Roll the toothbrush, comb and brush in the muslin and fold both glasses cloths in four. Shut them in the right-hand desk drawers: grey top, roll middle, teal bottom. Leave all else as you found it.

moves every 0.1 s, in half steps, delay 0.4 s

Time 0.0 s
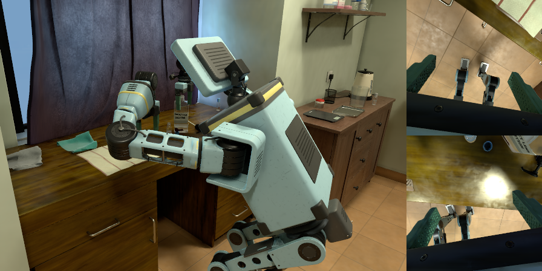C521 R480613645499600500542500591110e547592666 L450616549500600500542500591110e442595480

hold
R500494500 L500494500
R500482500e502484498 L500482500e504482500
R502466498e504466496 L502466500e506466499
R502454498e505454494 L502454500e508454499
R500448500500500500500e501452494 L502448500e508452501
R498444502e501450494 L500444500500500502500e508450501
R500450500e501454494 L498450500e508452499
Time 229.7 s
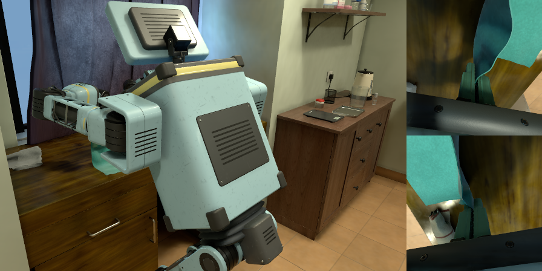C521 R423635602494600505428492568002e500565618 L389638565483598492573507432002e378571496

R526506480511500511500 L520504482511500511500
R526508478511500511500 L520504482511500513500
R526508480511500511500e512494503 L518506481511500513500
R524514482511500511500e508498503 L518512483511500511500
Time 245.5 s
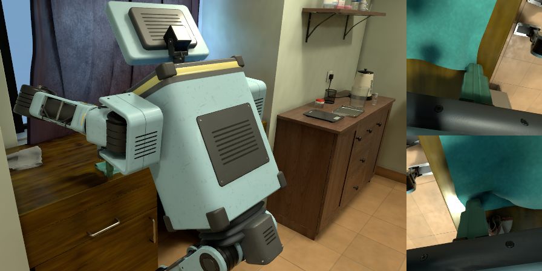C521 R447659583499600500427500569003e507575622 L411659540494600495573501431004e374567487

R493450493e496468496 L502454500499498510500
R494468495e496478496 L502472500
L500490500500500502500
hold
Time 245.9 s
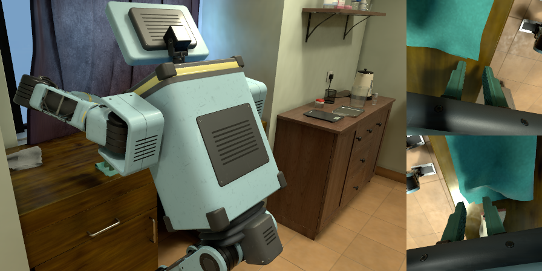C521 R445648582499600500427499569026e507569622 L411648540487599496572507431026e375559487

hold
hold
B505495500
B513488500
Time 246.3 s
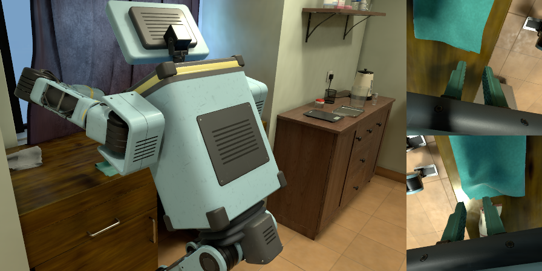C521 R445644581499600500427499569026e507566621 L411644540484599496573509432026e376556488

B522480500
B528474500
B532470500
B532469500
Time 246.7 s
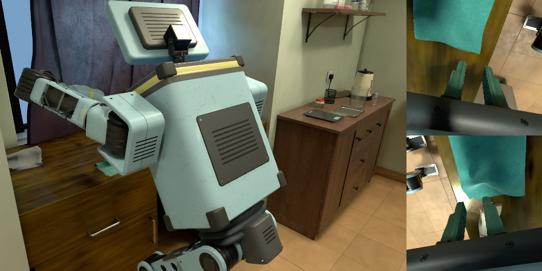C521 R444643585499600500427499569026e507566625 L411644544484599496573509432026e376556491

B529472500
B524477499
B517484499
B508493500
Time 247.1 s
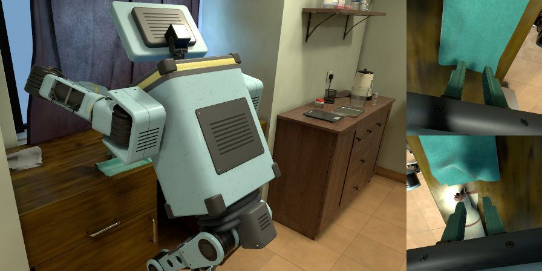C521 R443644602499600500427499569026e506566642 L410644561484599496573509432026e375556508

hold
hold
hold
hold
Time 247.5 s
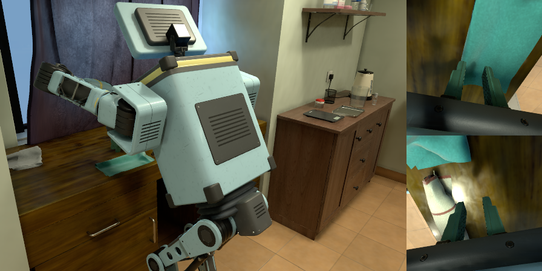C521 R443644614499600499427500569026e505566653 L409644572484599496573509432026e375556520

hold
hold
hold
Le506488505
